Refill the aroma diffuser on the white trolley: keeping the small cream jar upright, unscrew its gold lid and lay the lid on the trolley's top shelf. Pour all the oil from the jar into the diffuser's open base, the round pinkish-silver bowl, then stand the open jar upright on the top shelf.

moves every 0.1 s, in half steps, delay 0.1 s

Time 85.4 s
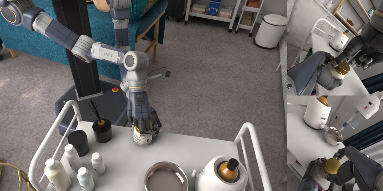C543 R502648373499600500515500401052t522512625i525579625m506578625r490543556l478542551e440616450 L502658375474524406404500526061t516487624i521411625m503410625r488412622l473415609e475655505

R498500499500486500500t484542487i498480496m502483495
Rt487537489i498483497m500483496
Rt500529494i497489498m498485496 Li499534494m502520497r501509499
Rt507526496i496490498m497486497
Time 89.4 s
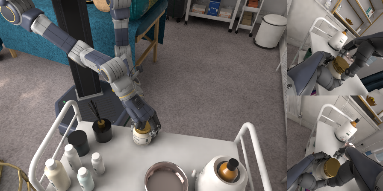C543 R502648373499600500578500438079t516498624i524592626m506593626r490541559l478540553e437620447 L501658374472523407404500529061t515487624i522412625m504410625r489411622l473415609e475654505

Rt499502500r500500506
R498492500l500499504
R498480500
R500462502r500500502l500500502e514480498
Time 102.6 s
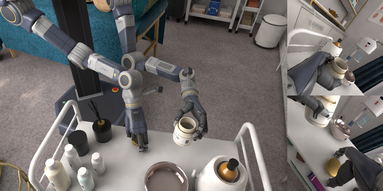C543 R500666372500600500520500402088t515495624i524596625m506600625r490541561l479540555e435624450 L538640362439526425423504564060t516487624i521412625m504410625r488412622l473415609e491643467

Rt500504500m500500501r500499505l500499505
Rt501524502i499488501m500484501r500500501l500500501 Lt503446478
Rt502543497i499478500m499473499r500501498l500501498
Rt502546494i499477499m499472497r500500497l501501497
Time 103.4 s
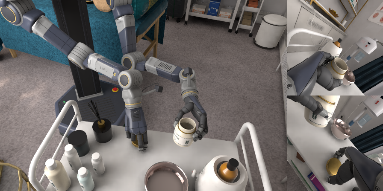C543 R499664372500600501520501402080t515499625i524595625m507594626r490540565l478540558e435623450 L538640362439526425423504564060t515487624i521412625m504410625r488412621l473415609e491643467

R497436503t500499500i500499500m499500500 L491492488502494491500
R492424502500498500500t500504501m500498500 L487492474503492487500
R484414504500496500500e516478506 L484492461504488483500
R475406508500492500500 L479490450507484478500
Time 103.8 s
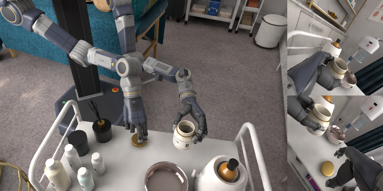C543 R499650372500600500522500402081t515498625i524594625m506595625r490540566l478540559e437621450 L536640357445532423421509560060t515487624i521412625m504410625r488412621l473415609e489643466

R469400510500490500500 L475488442508480473500
R467400508500490500500 L473486435507478469500
R467402508500490502500 L473488435508480465500
R464402505500488502500 L478486444509482463500
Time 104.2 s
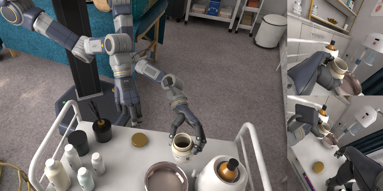C543 R491626374500600500530500404080t515499625i524594625m507594626r490540566l478540559e441615451 L532638341468549419416525548060t515487624i520412625m504410625r488412621l473415609e484639459

R459402500500488500500e519458487 L485486458511486462500
R456404497500488500500 L492486475511494460500
R453406493500488500500 L497486486511498456500
R451406488500486500500 L497486488514500451500
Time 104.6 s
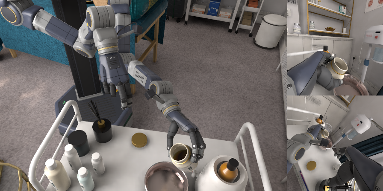C543 R482605373500600500539500408080t515499625i524594625m507594626r490540566l478540559e444606448 L531637335490562422424546546060t515487624i520412625m504410625r488412621l473415609e479635454

R449408486502486500500 L495490489517500446500
R449410486502486500500 L495498495517500446500
R449410486500486500500 L494506500514500449500t507441473i500538492m501525496r500508500l500504500
R451408486500486500500e496428462 L494508501513498453500l500506500
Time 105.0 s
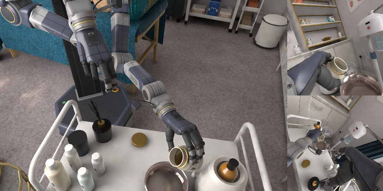C543 R471584369500600500549500413080t515499625i524594625m507594626r490540566l478540559e445593439 L531637333517570431448566554060t515487624i521412625m504410625r488412621l473416609e476634452

R451412486500486500500 L492508500512498458500
R451418488500488500500 L492504500511500462500
R458430490500490500500 L492504500510500466500
R472450495500492500500 L494502500509500471500
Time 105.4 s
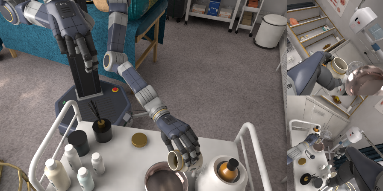C543 R461566366500600500557500418080t515499625i524594625m507594626r490540566l478540559e443578431 L531639333538568437468574560060t518487624i522413625m504411625r487413622l473421609e469632451

R485472500 L494502501508500475500e467482486
R494488500 L497500503505500480500
L497498503504500484500e451454469
R499500502 L494500501506500484500e445434460
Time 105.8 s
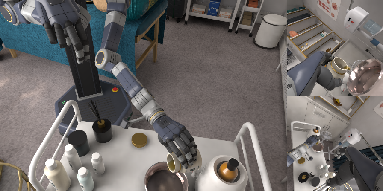C543 R459563365500600500558501419080t515499625i524594625m507594626r490540566l478540559e442574429 L531639333549564440479575563060t518487624i522413625m504411625r487413622l473421609e460625446

L488504501507500480500
L492504502507498478500r501508499l500501500
L494504501507500478500
L494502501509500477500
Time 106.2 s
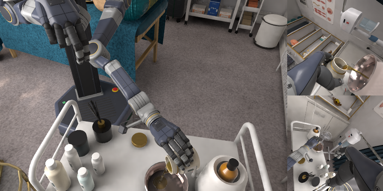C543 R459563366500600500558501419080t515499625i524594625m507594626r490540566l478540559e442574429 L529640332557559443490574567060t518487624i522413625m504411625r488414622l473421609e454616441

L492500502509500477500
L490494501508500473500
L490494501509500471500
L489492499509500469500
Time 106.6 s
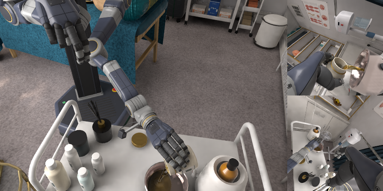C543 R459563366500600500558501419080t515499625i524594625m507594626r490540566l478540559e442574429 L528640332568551447504570571060t518487624i522413625m504412625r488414622l473421609e452613440

L489492499510500466500
L487494499510500466500
L487496497510500466500
L487498499510500466500
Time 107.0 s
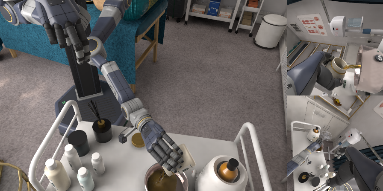C543 R459563366500600500558501419080t515499625i524594625m507594626r490540566l478540559e442575429 L525639331580534451522559577060t518487624i522413625m504412625r488414622l473421609e452611440

L489496499511500468500e507494496
L492498500509500477500
L496496501501500489500
hold
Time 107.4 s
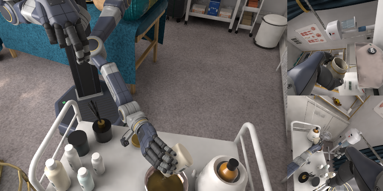C543 R459563366500600500558501419080t515499625i524594625m507594626r490540566l478540559e442575429 L524638331585522452532550580060t519487624i522413625m504412625r488414622l473422609e452611439

L499498502500500500500
hold
hold
hold
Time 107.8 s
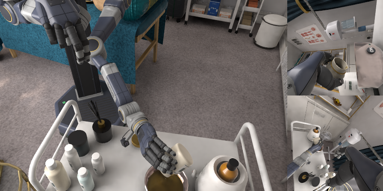C543 R459563366500600500558501419080t515499625i524594625m507594626r490540566l478540559e442575429 L523638331585522452532550580060t519487624i522413625m504412625r488414622l473422609e452611439

hold
hold
hold
hold
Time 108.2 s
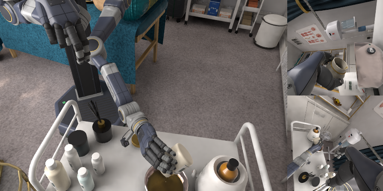C543 R459563366500600500558501419080t515499625i524594625m507594626r490540566l478540559e442574429 L523638331585522452532550580060t519487624i522413625m504412625r488414622l473422609e452611439

hold
hold
hold
hold
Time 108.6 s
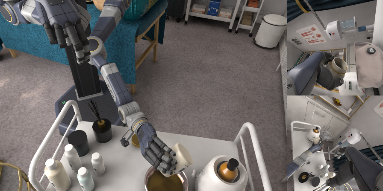C543 R459563366500600500558501419080t515499625i524594625m507594626r490540566l478540559e442574429 L523638331585522452532550580060t519487624i522413625m504412625r488414622l473422609e452611439

hold
hold
hold
R501498504 L500498502
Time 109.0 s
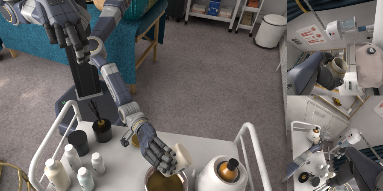C543 R459563366500600500558501419080t515499625i524594625m507594626r490540566l478540559e442574429 L523638331585522452532550580060t519487624i522413625m504412625r488414622l473422609e452611439

hold
hold
hold
hold
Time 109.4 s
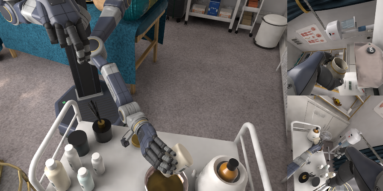C543 R460563366500600500558501419080t515499625i524594625m507594626r490540566l478540559e442574429 L524638331585522452532550580060t519487624i522413625m504412625r488414622l473422609e452611439

hold
L500496502
hold
hold
